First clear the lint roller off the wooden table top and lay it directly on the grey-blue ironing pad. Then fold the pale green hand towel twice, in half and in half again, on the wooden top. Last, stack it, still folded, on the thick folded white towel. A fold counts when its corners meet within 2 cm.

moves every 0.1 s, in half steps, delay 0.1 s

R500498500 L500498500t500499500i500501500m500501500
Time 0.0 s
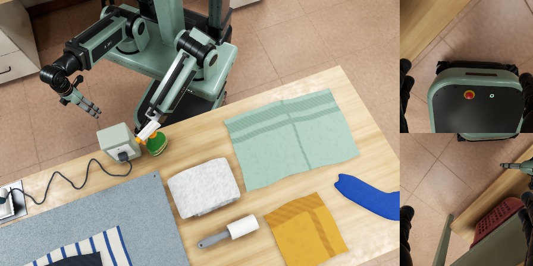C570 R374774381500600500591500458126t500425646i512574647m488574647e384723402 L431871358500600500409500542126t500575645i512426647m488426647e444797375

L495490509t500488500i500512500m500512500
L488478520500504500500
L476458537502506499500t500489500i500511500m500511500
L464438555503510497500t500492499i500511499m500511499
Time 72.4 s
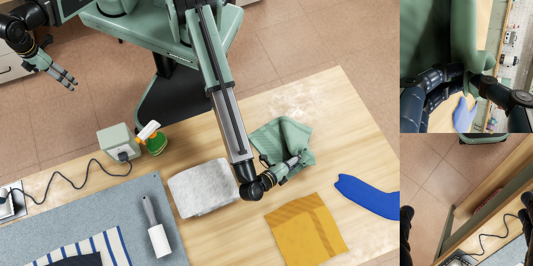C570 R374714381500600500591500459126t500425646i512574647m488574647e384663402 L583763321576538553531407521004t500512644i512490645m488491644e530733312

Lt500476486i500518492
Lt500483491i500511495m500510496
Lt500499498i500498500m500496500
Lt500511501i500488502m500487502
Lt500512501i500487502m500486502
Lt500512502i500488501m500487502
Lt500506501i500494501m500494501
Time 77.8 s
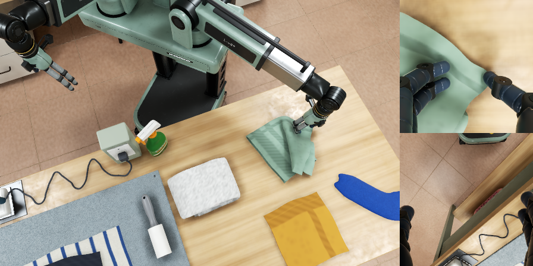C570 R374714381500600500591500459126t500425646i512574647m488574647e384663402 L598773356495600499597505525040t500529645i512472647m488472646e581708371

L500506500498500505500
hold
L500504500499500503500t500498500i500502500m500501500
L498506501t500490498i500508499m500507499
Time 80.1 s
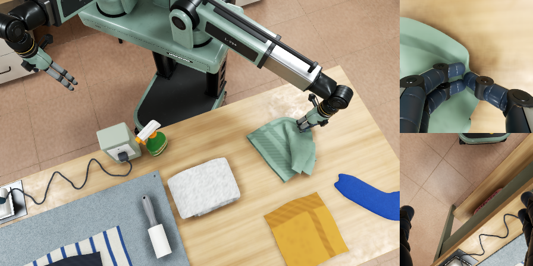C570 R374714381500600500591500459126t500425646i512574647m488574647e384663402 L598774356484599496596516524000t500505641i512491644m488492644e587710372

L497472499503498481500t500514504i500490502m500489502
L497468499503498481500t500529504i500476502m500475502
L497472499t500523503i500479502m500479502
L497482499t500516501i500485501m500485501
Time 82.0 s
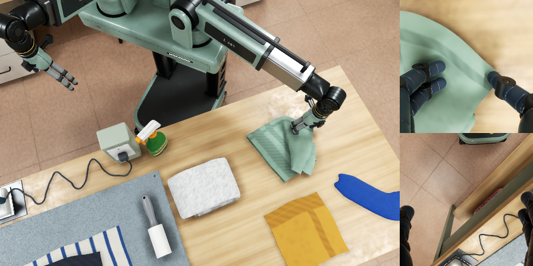C570 R374714381500600500591500459126t500425646i512574647m488574647e384663402 L597772355493600498597507525050t500534646i512467646m488467646e581708370

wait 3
L500506500500500504500
L500506500498500507500
L500508500498500507500m500499501
L498508501i500500501
hold
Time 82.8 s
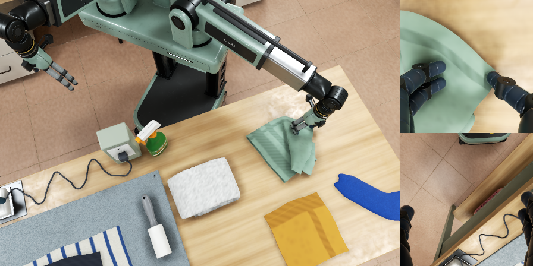C570 R374714381500600500591500459126t500425646i512574647m488574647e384663402 L597772355490599497596510525049t500534645i512467646m488467646e582708371

Lt500499500
L496508500t500493499i500505499m500506499
L493508498501500504500t500485497i500511498m500512498
L490508497500500504500t500475492i500519495m500520495
L490508497500500506500t500472490i500522494m500523494
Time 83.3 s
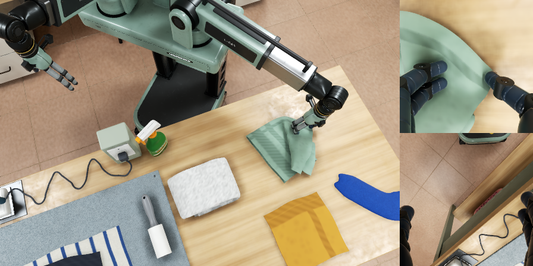C570 R374714381500600500591500459126t500425646i512574647m488574647e384663402 L597773355490599497596511525041t500529644i512471646m488470646e582709371

L490506497i500519495m500519495
L493504498500500504500t500491498i500511498m500511498
L493504498498500505500t500498502i500505500m500504501
L492504497t500500503i500502501m500502501
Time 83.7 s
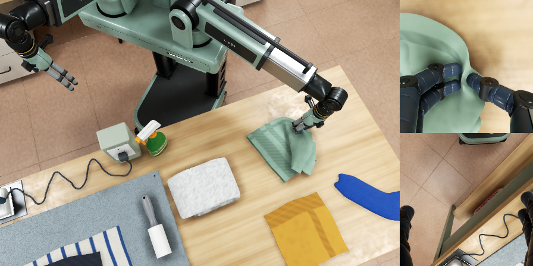C570 R374714381500600500591500459126t500425646i512574647m488574647e384663402 L595774355487599497596513525005t500509639i512487643m488487642e583710371

L490506497498500505500t500502503i500500501m500500502
L490508497500500506500t500501502
L488508498498500507500t500501502i500500501
L488510498499502509500t500499501i500502501m500500501
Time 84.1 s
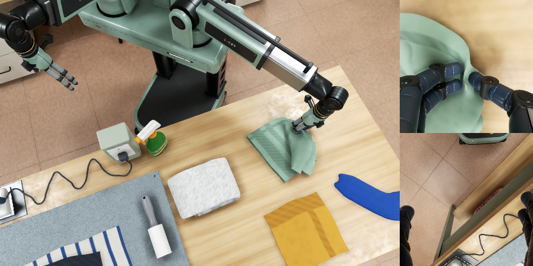C570 R374714381500600500591500459126t500425646i512574647m488574647e384663402 L594774354484599496596516525006t500511642i512487644m488488644e583710371

L490510497t500494499i500506499m500504499
L492508497500500506500t500490496i500509497m500508497
L493508498500500504500t500489496i500510496m500509497
L493510498t500486494i500513495m500512496
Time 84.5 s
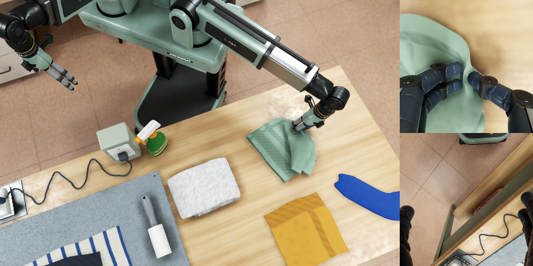C570 R374714381500600500591500459126t500425646i512574647m488574647e384663402 L593774354481598495595520524004t500510642i512488645m488489644e585710371

Lt500481490i500517493m500516494
Lt500480489i500518492m500516493
Lm500517493
Lt500480489
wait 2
L495504498502500495500
L492498497504500488500
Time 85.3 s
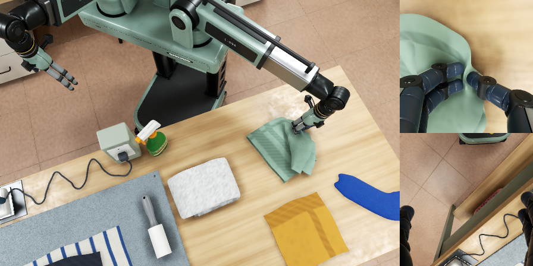C570 R374714381500600500591500459126t500425646i512574647m488574647e384663402 L593774354480598495595521524002t500509642i512489644m488490644e585710371

L488490496506500478500
L485482495508500471500
L483474494508500467500i500517492
L481470495509500464500t500479488
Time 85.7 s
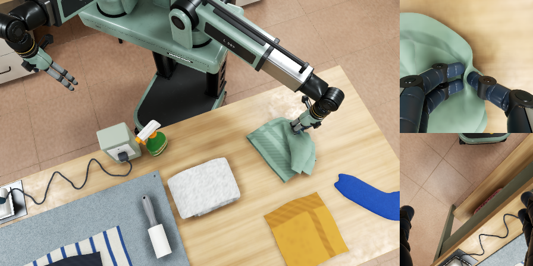C570 R374714381500600500591500459126t500425646i512574647m488574647e384663402 L592772354490599498596510524002t500509642i512490644m488491644e578708370

L478470494509500464500i500517492
L474472493509500464500
L470472490509500464500
L466472490509500464500m500516492
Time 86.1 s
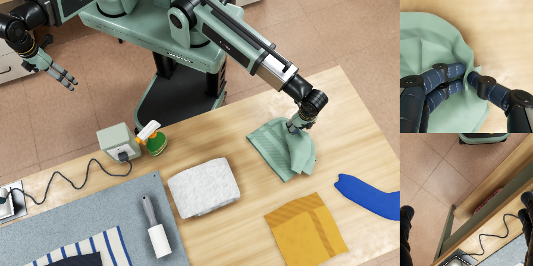C570 R374714381500600500591500459126t500425646i512574647m488574647e384663402 L589768353511599503596489524001t500509642i512490644m488491644e564704368

L464472491509500464500
L461474489509500464500m500516492
L461478488509500464500
L459480488509500464500
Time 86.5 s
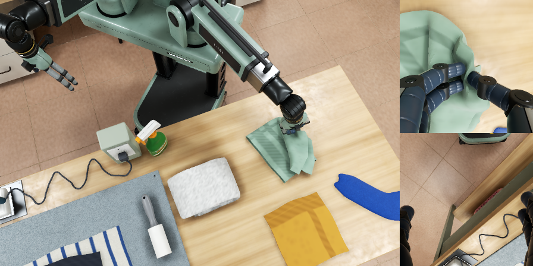C570 R374714381500600500591500459126t500425646i512574647m488574647e384663402 L584763351532594508592467523001t500509642i512491644m488491644e549703366

L457482489509500464500t500478488
L456484487509500464500
L456488487509500464500
L456490487509500464500i500517493m500516493
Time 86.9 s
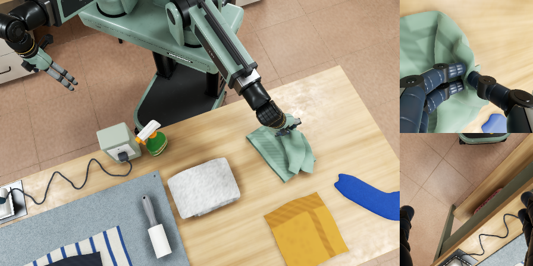C570 R374714381500600500591500459126t500425646i512574647m488574647e384663402 L577760350551585514582447521001t500509643i512491644m488492644e534705363

L456492487509500464500t500478487
L456494487509500464500
L458496486508500465500t500477487i500517492m500516493
L459500488508500465500
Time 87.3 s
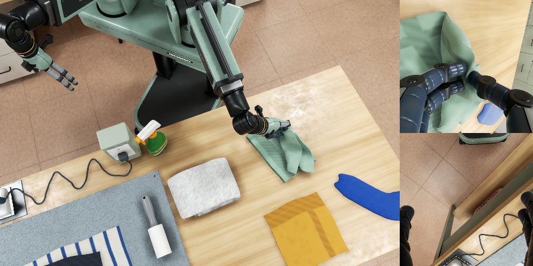C570 R374714381500600500591500459126t500425646i512574647m488574647e384663402 L570758347568571518569430517000t500509643i512492644m488492644e520710360

L461504489510500466500
L463508489510500466500
L461514488509500468500t500476486i500517492m500516493
L458522486507500474500
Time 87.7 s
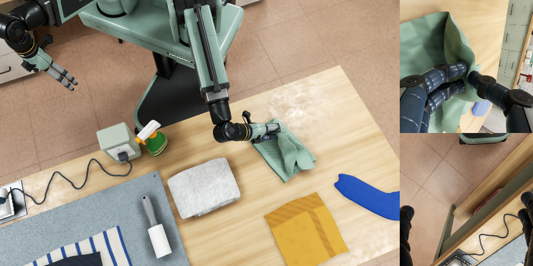C570 R374714381500600500591500459126t500425646i512574647m488574647e384663402 L564758346581555521553416513000t500509644i512492644m488493644e509718356

L461532489
L471536492i500517492
L483526496
L491514499
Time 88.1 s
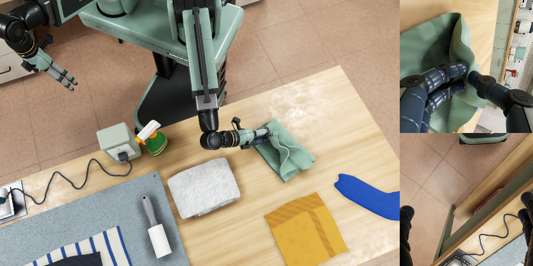C570 R374714381500600500591500459126t500425646i512574647m488574647e384663402 L558763344587544522543410511000t500510644i512492644m488493644e502727353

hold
hold
L500498500
hold
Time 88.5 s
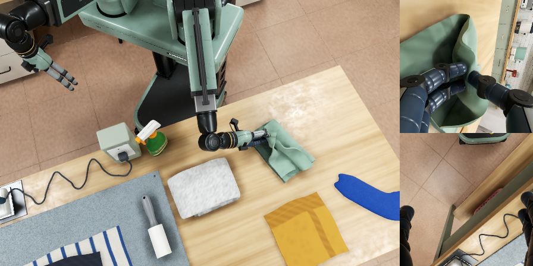C570 R374714381500600500591500459126t500425646i512574647m488574647e384663402 L557765343587544523543410510000t500510644i512492644m488493644e501728353

hold
Lm500516492
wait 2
L507500495
L515502490
L522504485
L522504485
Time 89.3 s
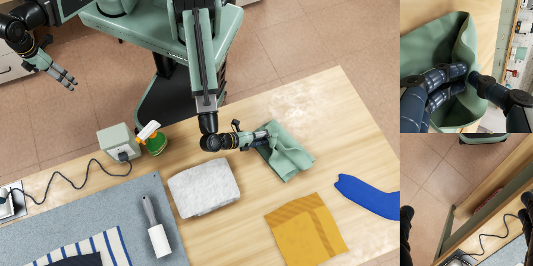C570 R374714381500600500591500459126t500425646i512574647m488574647e384663402 L559765343587544523543410510000t500510644i512492644m488493644e502728352

L515502490
hold
hold
hold
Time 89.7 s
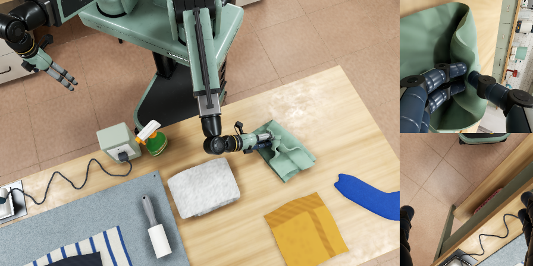C570 R374714381500600500591500459126t500425646i512574647m488574647e384663402 L561766341587544523543410511000t500510644i512492644m488493644e505729350

L498498501
L491498506
L483498511
L478496515
L476496516
hold
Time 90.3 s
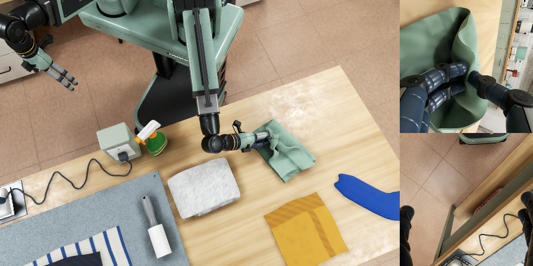C570 R374714381500600500591500459126t500425646i512574647m488574647e384663402 L559766342587544523543410510000t500510644i512492644m488493644e503729352

L491498506
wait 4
Lt500483490i500511495m500510495
Lt500498498i500499500m500498500
Lt500510501i500489502m500488502
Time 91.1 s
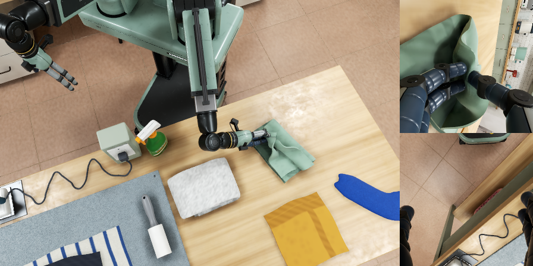C570 R374714381500600500591500459126t500425646i512574647m488574647e384663402 L557765344587544523543410511000t500510644i512492644m488493644e501729353

Lt500513502i500487503m500486503
Lt500514502i500487502m500486502
Lt500507501i500493501m500493501
Lt500502500i500498500m500498500
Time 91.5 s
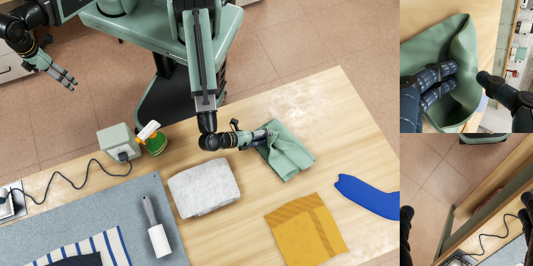C570 R374714381500600500591500459126t500425646i512574647m488574647e384663402 L557765344587544523543410511026t500522645i512480647m488479647e501729353

L497498499t500503500i500496500m500497500
L488486496
L476474494t500504500i500495500m500496500
L466458490498498501500t500514500i500486500m500486500
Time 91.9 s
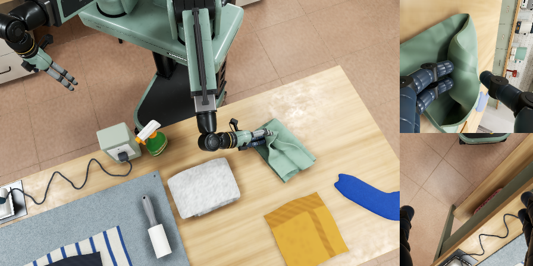C570 R374714381500600500591500459126t500425646i512574647m488574647e384663402 L556765343587544523543410510033t500526645i512476647m488476647e501728353

L463450489498496505500
L471448486494492513500
L481450484491486525500
L489450483487480533500
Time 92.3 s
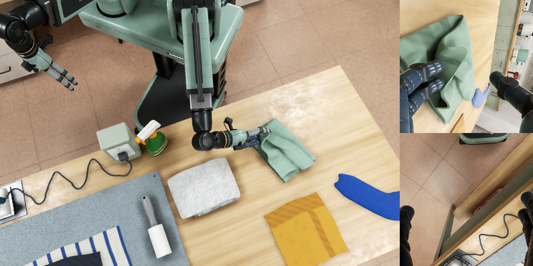C570 R374714381500600500591500459126t500425646i512574647m488574647e384663402 L550757341584549524547413514057t500538645i512464647m488463647e497721351

L493450481486478536500
L495450481486478536500
L497454482487480533500
L497462486489484528500
